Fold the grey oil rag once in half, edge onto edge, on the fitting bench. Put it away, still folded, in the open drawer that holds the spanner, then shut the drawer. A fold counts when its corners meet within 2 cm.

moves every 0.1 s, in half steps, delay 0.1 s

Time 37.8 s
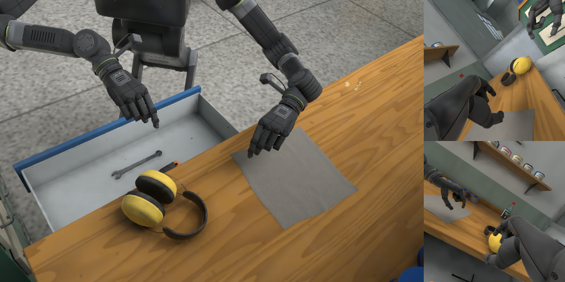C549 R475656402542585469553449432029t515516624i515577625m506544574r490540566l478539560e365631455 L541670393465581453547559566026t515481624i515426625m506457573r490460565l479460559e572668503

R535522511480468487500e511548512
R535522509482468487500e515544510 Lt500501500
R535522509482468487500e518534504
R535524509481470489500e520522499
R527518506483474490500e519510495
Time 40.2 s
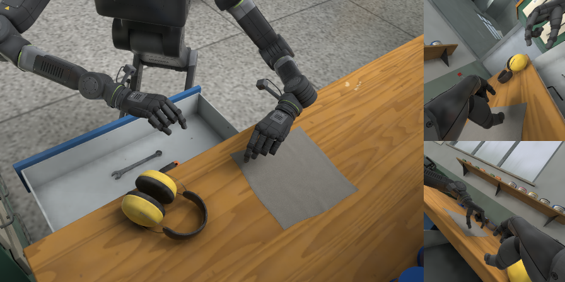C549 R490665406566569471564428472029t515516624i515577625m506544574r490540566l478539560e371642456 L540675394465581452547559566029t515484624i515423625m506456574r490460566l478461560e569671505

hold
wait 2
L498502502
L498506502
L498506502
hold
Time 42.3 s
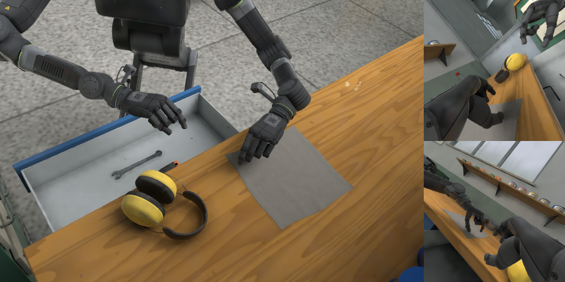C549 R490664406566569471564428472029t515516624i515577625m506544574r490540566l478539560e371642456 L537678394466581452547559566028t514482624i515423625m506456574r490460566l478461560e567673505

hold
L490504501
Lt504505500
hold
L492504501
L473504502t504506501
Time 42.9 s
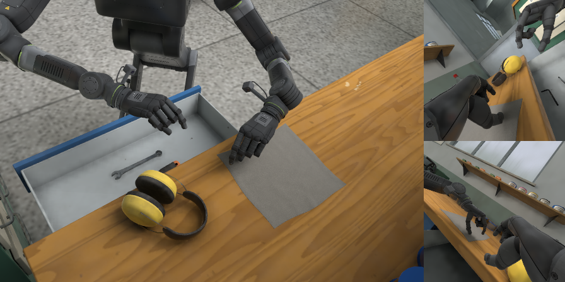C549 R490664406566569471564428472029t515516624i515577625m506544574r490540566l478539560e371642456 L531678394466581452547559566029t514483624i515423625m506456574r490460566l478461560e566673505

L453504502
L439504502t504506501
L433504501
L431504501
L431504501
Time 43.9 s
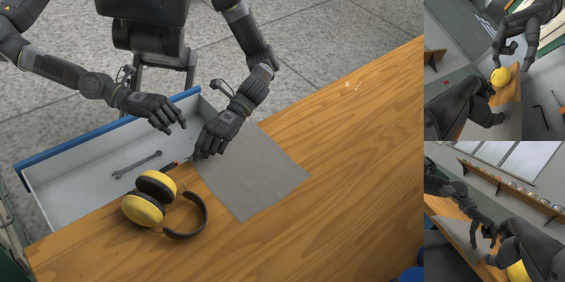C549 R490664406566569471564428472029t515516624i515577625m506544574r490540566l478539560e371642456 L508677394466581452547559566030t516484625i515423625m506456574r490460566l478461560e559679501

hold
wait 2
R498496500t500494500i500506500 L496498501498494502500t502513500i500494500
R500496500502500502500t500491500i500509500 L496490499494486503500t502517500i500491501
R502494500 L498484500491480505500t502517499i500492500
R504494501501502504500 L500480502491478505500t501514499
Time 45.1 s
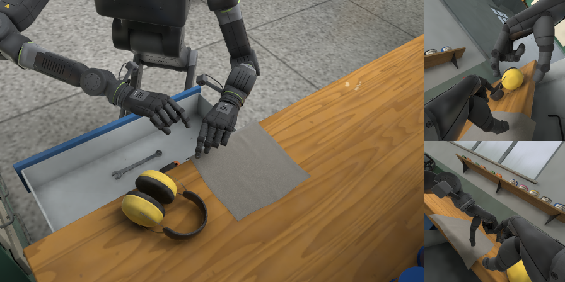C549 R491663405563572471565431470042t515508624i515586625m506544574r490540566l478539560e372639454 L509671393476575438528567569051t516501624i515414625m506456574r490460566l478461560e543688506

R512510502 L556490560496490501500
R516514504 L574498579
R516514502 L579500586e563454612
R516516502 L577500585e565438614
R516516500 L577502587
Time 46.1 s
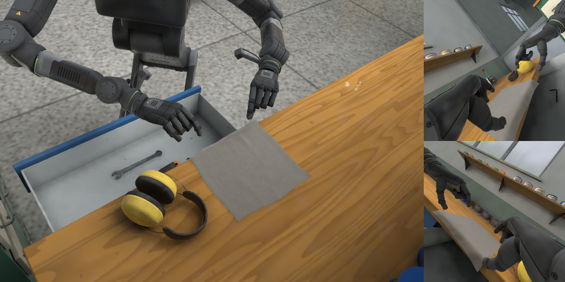C549 R499671405562573471566432469042t515508624i515586625m506544574r490540566l478539560e380645454 L543671429480572434521569569043t515493624i515414625m506456574r490460566l478461560e563661553

R505568497 L516564512e445542507
R506568489 L497566492e461542487
R513554480 L487558480e478534481
R520528472 L479532473e499518478
R522512469 L474512470e513506478
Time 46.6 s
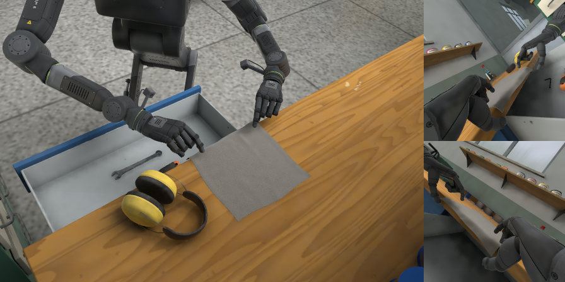C549 R501686403562573471566432469042t515508624i515586625m506544574r490540566l478539560e386653457 L548685432480572433521570569043t515493624i515414625m506456574r490460566l478461560e551669555

R523500467 L472500470e521500477
R518498470 L474498472t500499501e523500479
R511498481 L482496481e516500486
Le507500495
R498498498
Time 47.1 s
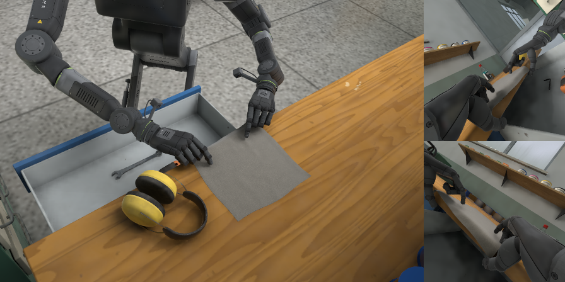C549 R507688396562573472566432469042t515507624i515586625m506544574r490540566l478539560e395650453 L542687425480572434521569569045t516495624i515414625m506456574r490460566l478461560e555670550

Lt499496500
Lt499495500
hold
Lt499495500
R498500498t499501500 Lt498494500
hold
Lt498494500
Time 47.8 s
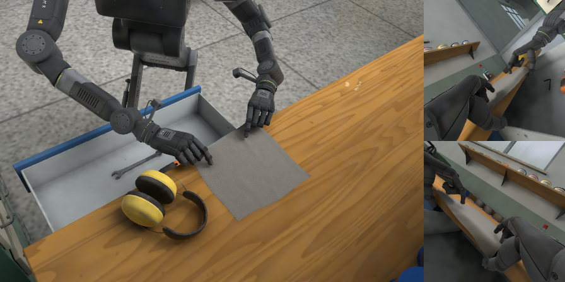C549 R507688396562573471566432469043t515507624i515586625m506544574r490540566l478539560e396650453 L542687425480572434521569569045t516495624i515414625m506456574r490460566l478461560e555670550

Lt498493500
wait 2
R493496505t499500500i500495500 L495496503t499499500i500506500
R488494511t500499500 L495492509t499500500
R487492508i500495500 L494492511i500506500
R491492505t501500500i500495500 L497492508t500501500i500505500
R496492501i500495500 L499494506i500505500
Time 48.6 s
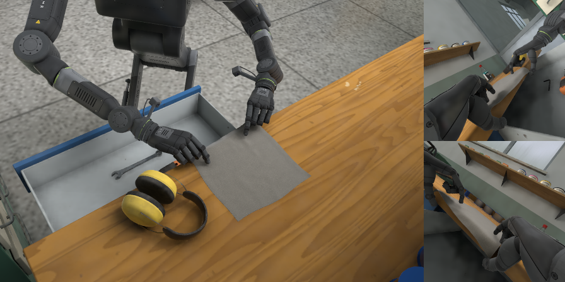C549 R505687397562573471566432469041t515506624i515581625m506544574r490540566l478539560e393650454 L541686427480572433521570569041t515494624i515420625m506456574r490460566l478461560e554670552

R496492501i500495500 L499494504i500505500
R494492501i500495500 L499494504i500504500
R492492501i500495500 L499492504i500504500
R494492503i500495500 L499492504i500504500
R494492503i500495500 L499492504i500504500
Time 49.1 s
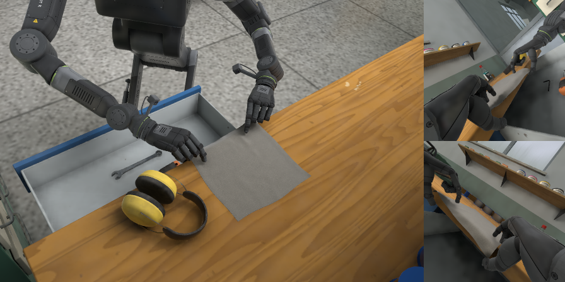C549 R504686398562573471566432469037t515507624i515574625m506544574r490540566l478539560e391649454 L542685428480572434521569569039t515495624i515426625m506457574r490460566l478461560e554669553

R494494501i500495500 L499494504i500504500
R494492501i500495500 L499494504i500504500
R494492503i500495500 L499492504i500504500
R494492503i500495500 L499492506i500504500
R494494501i500495500 L499492506i500504500
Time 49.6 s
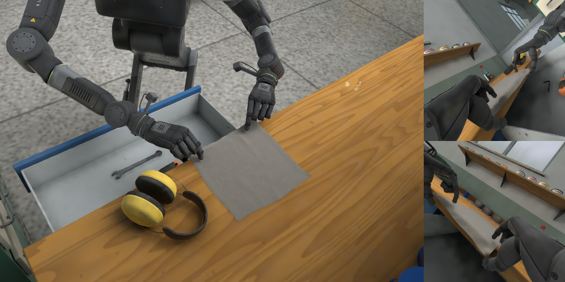C549 R503684398562573471566432469034t515507624i515568625m506544574r490540566l478539560e390649454 L542684429480572434521569569036t515495624i516431625m506457574r490460566l478461560e554668554

R494494501i500495500 L499494504i500504500
R494492501i500495500 L500492502i500504500
R494492501i500494500 L499492504i500504500
R494492501i501494500 L499492504i500505500
R494494501i501494500 L499494504i500505500
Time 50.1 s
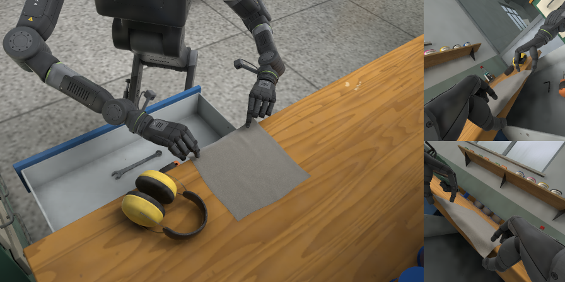C549 R502682399562573471566432469030t515507624i516559626m506544574r490540566l478539560e388648454 L542682431480572434521569569033t515495624i516438625m506457574r490460566l478461560e554667555

R494492501i501494500 L497494504i500505500
R494492503i501494499 L499494504i501505500
Ri501494499 L499494504i501505500
R496500499t500505500i500498499 Li501505500
Rt500509500i500496499m500500499r500500499l500500499 Li501505499
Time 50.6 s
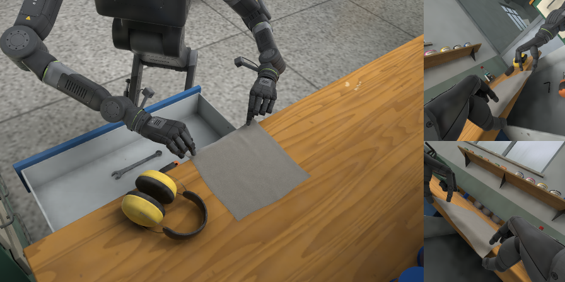C549 R501681399562573471566432469025t515507624i517551625m506544574r490540566l478539560e386648454 L543681432480572434521569569030t515495624i516444626m506457574r490460566l478461560e554666556

R498500500t500506500i499500500m501500500l501500500 L498500500i501506499
Rt499508500i500498500m500499500 Lt500497500i500502499
Rt499508500m500500501 Lt500492500i500504499m500500499r500500499l501500499
Rt499508500 Lt500496500i500499500m500500501r501500500l501500500
Rt500508500 Lt500492500i500501500r501500500
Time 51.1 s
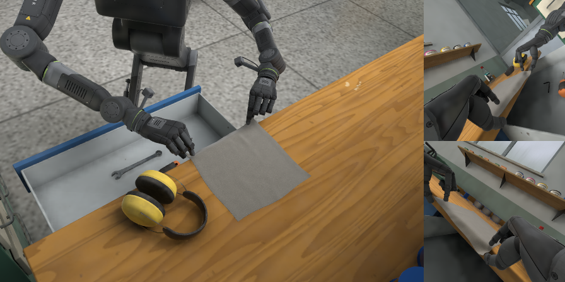C549 R501681399562573471566432469013t515517624i517547624m506543574r490540566l479539560e386648454 L543681432480572434521569569024t515492624i517451625m506457574r490460566l479461560e554666556

Rt500508500 Lt500491500i500501500m500500501r500500501
Rt500507500 L498500498t500491500r499500500
Rt500507500 Lt500491500
Rt500507500 Lt500492500
Rt500507500i499504501 Lt500492500
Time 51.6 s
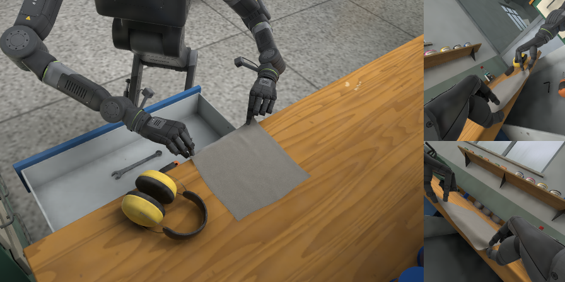C549 R501681399562573471566432469003t515528624i517547624m506544575r490540566l479539560e386648454 L543681432480572434521569569012t515481625i517453624m506457575r490460566l479461560e554666556

Rt500507500 Lt500492500
Rt500506500 Lt500492500
Rt500506500 Lt500493500
Rt500506500 Lt499493500
Rt500506500 Lt499493500i499497501
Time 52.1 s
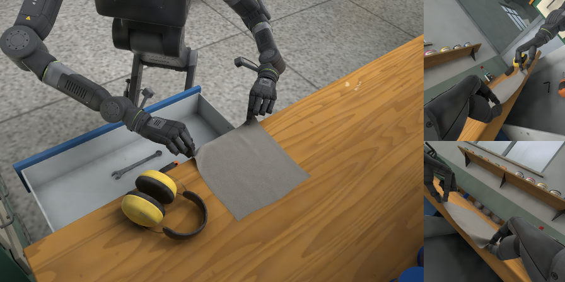C549 R501681399562573471566432469000t515538625i517551625m506544575r490540566l479539560e386648454 L543681432480572434521569569000t515469625i517452624m506457575r490460566l479461560e554666556

Rt500507499 Lt500493500
Lt500492499
Rt501507497i501494498m500500499l500500499 Lt500491499
Ri501493498m500500497r500500497l500500498 Lt500491499
Rl500500497
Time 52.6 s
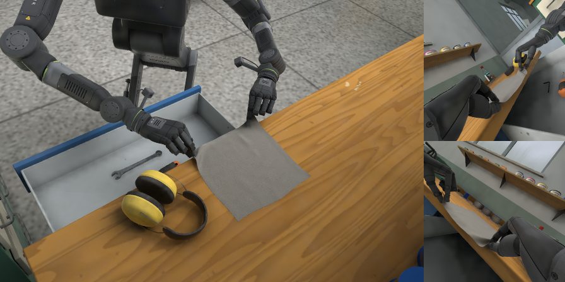C549 R501681399562573471566432469000t514542625i516553626m506544575r490540566l479539559e386648454 L543681432480572434521569569000t514463625i516447626m506457575r490460566l479461560e554666556

Rt501506498m500500497r500500497 Lt501491497i501508497m500500499r500500499l500500499
Ri501493498m500500497r500500497l500500498 Lt501489496i502512496m500500497r500500497l500500497
Rt501507498m500500497l500501498 Lt501491497i501510497
Rm500500497r500501498 Lm500500497r500500497
Rt501508498m500500497r500501498l500501498 Lm500500497r500500497l500500498
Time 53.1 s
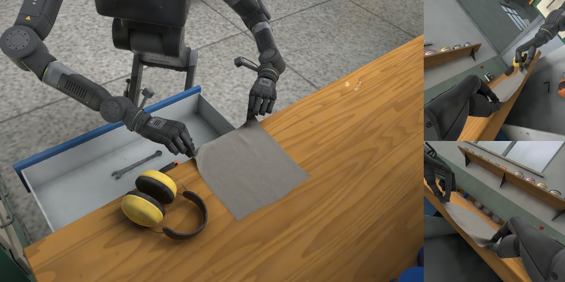C549 R501681399562573471566432469000t514541625i517552626m506544570r490540561l479539556e386648454 L543681432480572434521569569000t514461625i516447626m506457572r490460564l479460557e554666556

Ri501493498m500500497 Lm500500497l500500498
Rt501509497r500501498l500501498 Lm500500497r500499498l500499498
hold
Rt501510497i501492497m500501499r500501499 Lm500500498r500499499
Rr500501499 Lr500499499
Rm500500499
Rm500500499
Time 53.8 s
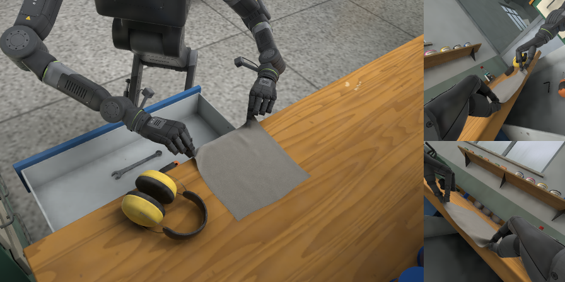C549 R501681399562573471566432469000t514542625i517552626m506545565r490542558l478541553e386648454 L543681432480572434521569569000t514462626i516447626m506456567r490459560l478459554e554666556

Rr499501499l500500499 Li501509497
Rt502510497i502491497m500500499
Rm500500499
Rr500500499
Rt501510496i501490496
Ri501489496m500501499l501501499
hold
Rt502511496
hold
Ri502489496
Rt502512496
Ri502488496
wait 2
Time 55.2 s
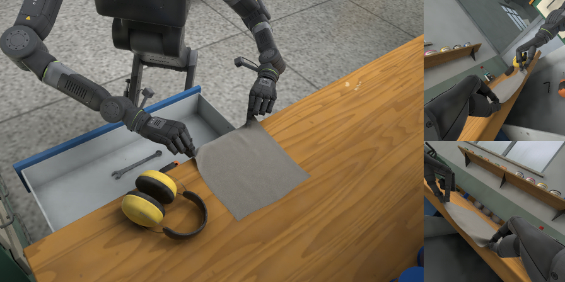C549 R501681399562573471566432469000t514542624i517552626m506546563r490543556l478542551e386648454 L543681432480572434521569569000t514462626i516447626m506456567r490459560l478459554e554666556

hold
Rt502514495i502488495
hold
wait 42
R500498498
R500496498t502507497i500493497m500499501r500500501l501499501
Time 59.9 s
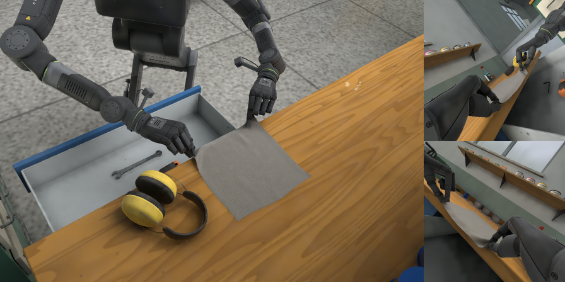C549 R501681399562573471566432469000t514542625i518551626m506546563r490543556l478542551e386648454 L543681432480572434521569569000t514462626i516447626m506456567r490459560l478459554e554666556

R500494498t501491500i498509501m500499505r500500503l501497503
R498494500t501480501i497524501m500498510r500498508l501498507
R490496503t501475501i498526500m500500508r500499505l501498507
R479498505t500479500i499520499m500500506l500499505
R473500508r500500502l500500502
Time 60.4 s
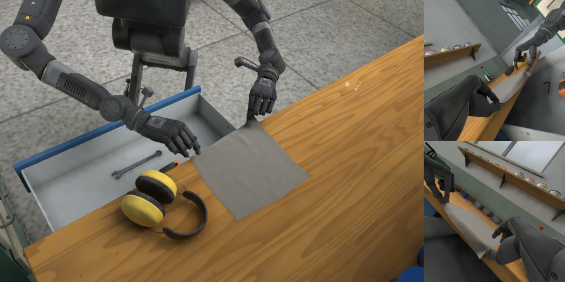C549 R500680400562573471566432469022t515522625i515574626m506544572r490541563l479539558e386647453 L543681432480572434521569569000t514462626i516447626m506456567r490459560l478459554e554666556

R472502510l500500501
R476506515r500500502 L498498498
R477508519r500500501
R483510522r500499501
R487510520 Lt502489497i502510497l501500499
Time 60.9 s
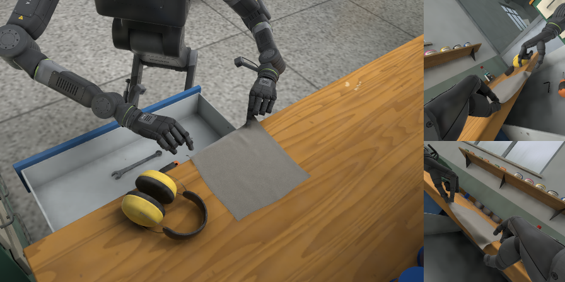C549 R494682403562573471566432469032t515514625i515579625m506544574r490541565l479539559e379649456 L543681432480572434521569569000t514462626i516447626m506456567r490459560l478459554e554666556

R494508513r500499501 Lm500499499r500500499
Lr500499499
Lt501490497i501508497
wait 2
Lt501488497i501508498m500500501
hold
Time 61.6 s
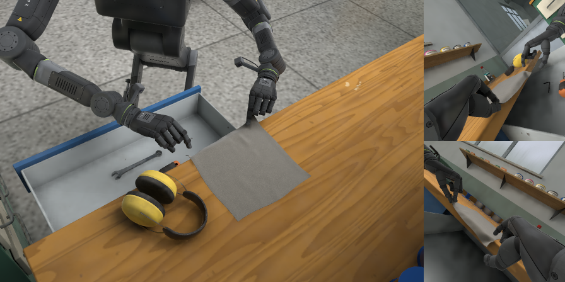C549 R493683406562573471566432469033t515514625i515579625m506544574r490540566l479539559e377652458 L543681432480572434521569569000t514463626i517449625m506455566r490458559l479459554e554666556

Lr500500501
hold
Li501510497
hold
Lt502488496i502511496m500500499r500500499
hold
Ll500500499
Lt501488497i501508498
hold
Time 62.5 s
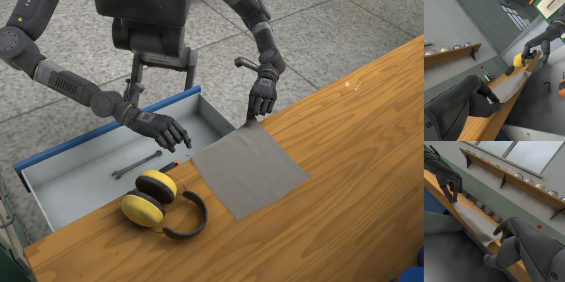C549 R493683406562573471566432469033t515514625i515579625m506544574r490540566l479539559e377652458 L543681432480572434521569569000t515463626i517449625m506455566r490458559l479459553e554666556

Ll500500501
Lt501488497i501510497
hold
Lt501487496i502512496
Ll500500499
Lm500500499r499500499
Ll500499499
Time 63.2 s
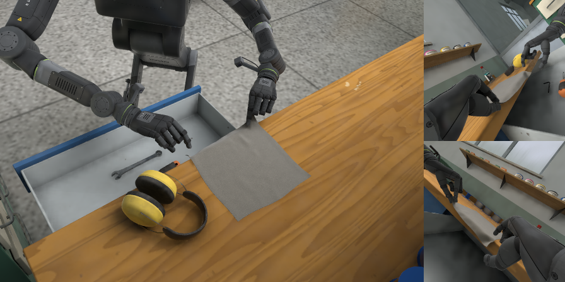C549 R493683406562573471566432469033t515514625i515579625m506544574r490540566l479539559e377652458 L543681432480572434521569569000t514462626i517448626m506455566r490458559l478459553e554666556

hold
Lt502486496i502512496m500500499r500499499
Ll501500499
Lm500500499r500499499
Lt502485496m500500499
Lt502485495r500500499l500500499
Li502513495m500500499
Lt502484495
hold
Lt502483494i503515494
Lt502482494i503516494
hold
Lt501485495i501514495r500499499
Lt501489497i500510497r500499500
Li500509497m500500502r500500501l501500501
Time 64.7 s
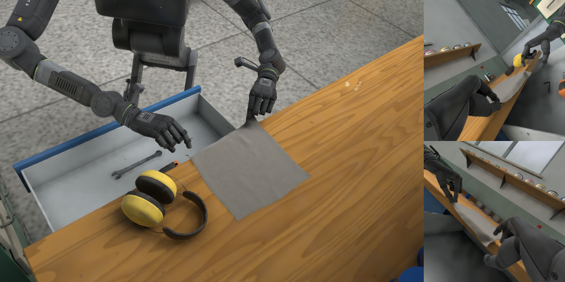C549 R493683406562573471566432469033t515514625i515579625m506544574r490540566l479539559e377652458 L543681432480572434521569569000t515462626i518448626m506455563r490457556l478459551e554666556

Lt501489497r500501502l501500502
Lm500500503r500501502
L498498500r500501502l500501502
Lt501488497
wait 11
Li501510497
hold
hold
Lt502488496i502511496
Lm500500499r500500499l500499499
Lt502487496
hold
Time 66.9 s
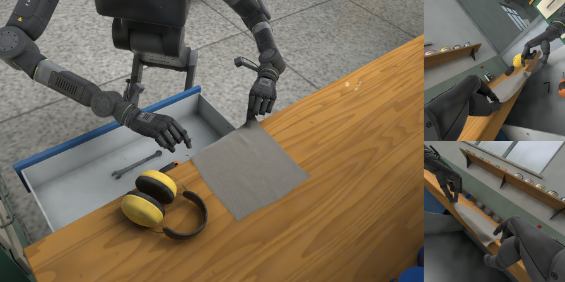C549 R493683406562573471566432469033t515514625i515579625m506544574r490540566l479539559e377652458 L543681432480572434521569569000t514462626i517447626m506455566r490458559l478459553e554666556

Li502512496m500500499
Lr500499499
Lt502486496m500500499l501500499
Lt501489497i501509497
Lm500500501l501500500
Lr500501501l500500501
hold
Lm500500501l500501501
Lr500500501
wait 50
R514508502t500494500i500506500
R529514506
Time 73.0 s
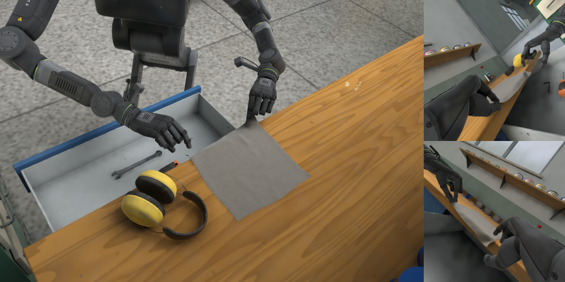C549 R493683406562573471566432469033t515514625i515580625m506544574r490540566l479539559e377652458 L543681432480572434521569569000t514462626i517448626m506455566r490458559l478460553e554666556

R542518506
R542516502
R540510491
R533506482
R528500476
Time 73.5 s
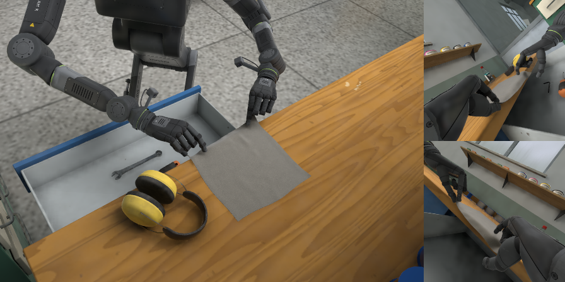C549 R504687406562573471566432469041t515508625i515585625m506544574r490540566l479539559e387656458 L543681432480572434521569569000t514462626i517448626m506455566r490458559l478460553e554666556

R524500475 Lt502488497
R521498477 Li502510497
R517498480 Lt502487496r500500499
R510498487 Ll500499500
Lt501489497i500509497
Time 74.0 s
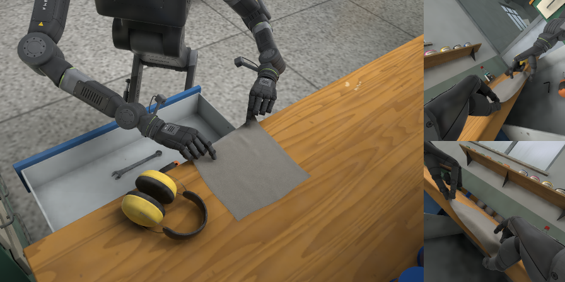C549 R510687400562573472566432469041t515508625i515585625m506544574r490540566l479539559e395653455 L543681432480572434521569569000t514462626i518448626m506455566r490458559l478460553e554666556

hold
Lr500500501l501500500
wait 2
Lt502488497i502510497
Lt502488496
Lr499500499
Li501511496
Lt502487496m500500499
hold
Lt502486496i502511496r500499499l500500499
Lm500500499
hold
Li502512496m500500499r500500499
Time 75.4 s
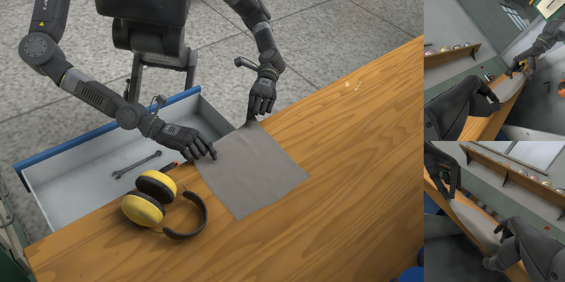C549 R510687400562573471566432469041t515508625i515585625m506544574r490540566l479539559e396652455 L543681432480572434521569569000t514462626i517448626m506455565r490457558l478459552e554666556

Lt502485496m500500499l500499499
Lr500500498
Lm500500499
Lt502485495i502513495r500499499
hold
Lt502484495m500499499
hold
Li502514495l500500499
Rt500502500i500498500
R496498499t500505500i500495500 Lt502484495
R494496501i500495500 Lt501487496i500510496
R494494501t500499500i500495500 Lt501489497i500508497m500501501r500501501l501500501
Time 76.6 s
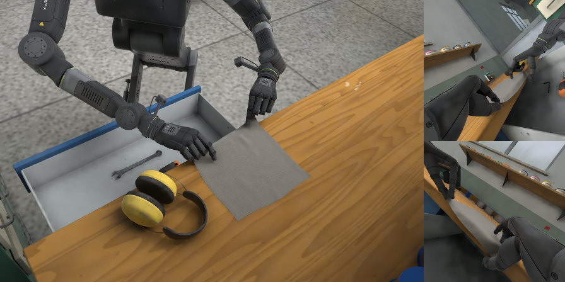C549 R509687400562573471566432469038t515510625i515582625m506544574r490540566l479539559e396652455 L543681432480572434521569569000t514462626i518449626m506454563r490457556l478458551e554666556

R494492501t500498500i500495500 Lm500501502r500501502l501501502
R494492501i500495500 Lt502488497i501509497m500501503
R494492503i500495500 Li501508497l501501502
R494494503i500495500 Lm500500502r500500501
R494494501i500495500
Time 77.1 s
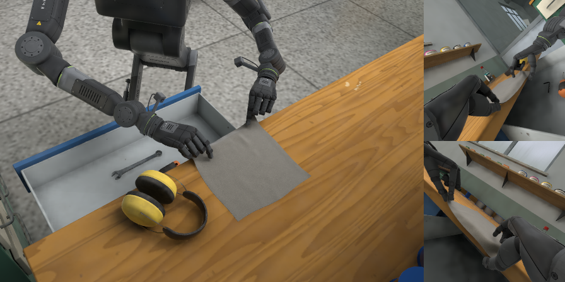C549 R508686401562573471566432469036t515509625i515575625m506544574r490540566l479539559e394652455 L543681432480572434521569569000t514463626i517449625m506456566r490458558l479459553e554666556

R494494501i500495500 Lt502487496i501509497
R492492501i500495500 Lt502486496
R492494503i500495500 Li502509497
R492494503i500495500 Lm500500499
R494494503i500495500 Li502510496r500500499
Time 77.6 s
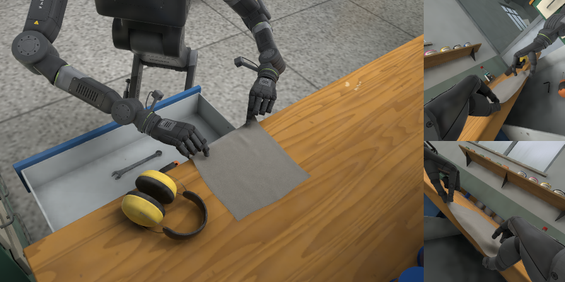C549 R507684401562573471566432469032t515509625i515568625m506544574r490540566l479539559e392652455 L543681432480572434521569569000t513463626i517449625m506456567r490458559l479460553e554666556

R494494503i500495500 Lt502485496l500499499
R494494503i500495500 Li501511496m500500499
R492494503i500495500 Lt502485496i501512496r500500499
R492494503i501494500 Lt502484495i502514495m500500498r500499499l500500499
R492492501i501494500 Lr500499498
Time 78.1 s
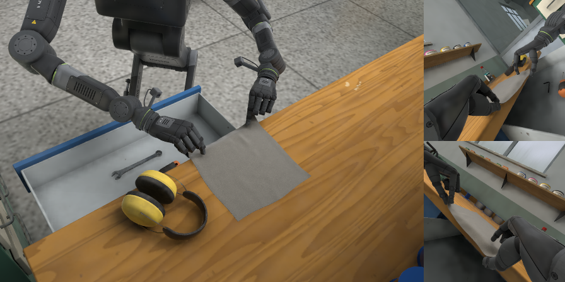C549 R505683402562573471566432469028t515509625i515560626m506544574r490540566l479539559e390651455 L543681432480572434521569569000t513462626i517449625m506456565r490458558l478459552e554666556

R494494501i501494500 Lt503482495i502514495
R494494503i500494500 Ll500499499
R493494505i501494499 Lt502482494m500499499
R492492503i501494499 Lt503481494i503515494
R494496501t500504500
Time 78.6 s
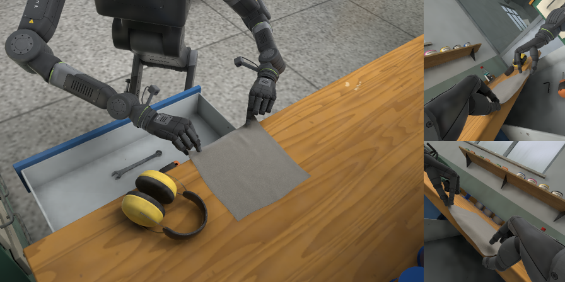C549 R504682403562573471566432469024t515509625i517551625m506544574r490540566l479539559e388651455 L543681432480572434521569569000t513462626i517449625m506455563r490457556l478458551e554666556

Rt500509500i500497499r500500499
Rt500505500i500501501r500501500 Lt501484495i498512495
Rt500508500i500499500 Lt501488496i497509496
Rt500509500r500500501 Li498508497m500501501r500501501l501501501
Rt500509500 Lt503487496i501510496m500501502
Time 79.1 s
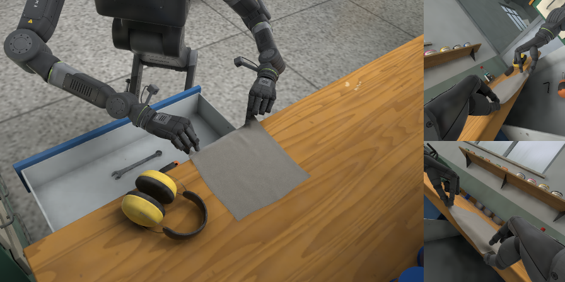C549 R504681403562573471566432469014t515517625i517548625m506544574r490541566l479539559e387651455 L542681432479572434521569569000t513461626i518449626m506455563r490457556l478458551e554666556

Rt500509500 Lt503486496i501511496
Rt500508500 Lt503484495i501512495m500499500
Rt500508500 Li501513495m500500499r499499499
Rt500507500 Lt503482495i502514495l500499499
Rt500507500 Lt504482494i503515494m500500499
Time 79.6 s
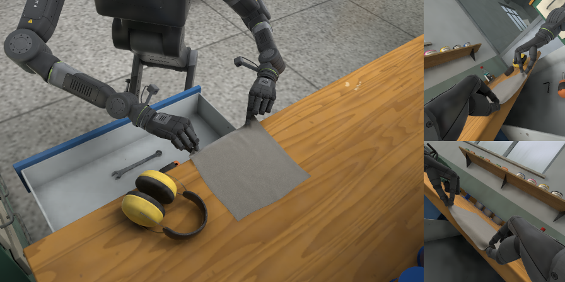C549 R504681403562573471566432469000t515530625i517547624m506544574r490540566l479539559e387651455 L542681432479572434521569569000t513462626i517450625m506455564r490457557l478459552e554666556

Rt500507500
Rt500507500
Rt500508499 Lt503481494
Rt500509499
Rt500509499
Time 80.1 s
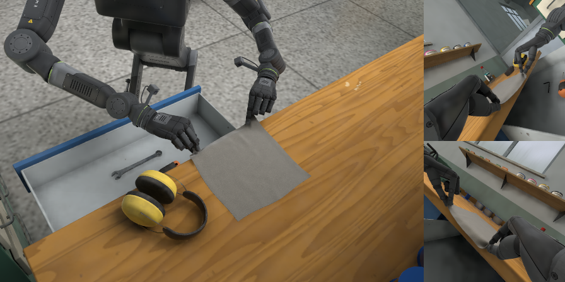C549 R504681403562573471566432469000t515536626i517550625m506544574r490540566l479539559e387651455 L543681432480572434521569569000t513462626i518451625m506455563r489457556l478458551e554666556

Rt500508498r500500499
Rt501512496i502491497m500500498r500500498l500501498
Rt501516494i502486495m500500497r500500497l501500497
Rm500500497r500500497
Rm500500497r500500497l501500497
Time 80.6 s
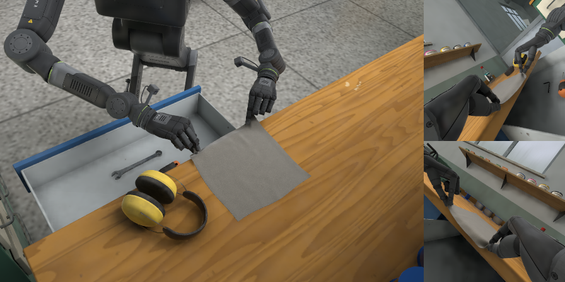C549 R504681403562573471566432469000t515538625i517551625m506544572r490540564l479539557e387651455 L543681432480572434521569569000t513462626i518451625m506455563r489457556l478458551e554666556

Rm500500497r500500497
Rm500500497r500500497l500500498
Rm500500497r500500497l500500498
Rm500500497l500500498
Rm500500497r500501497l500501498
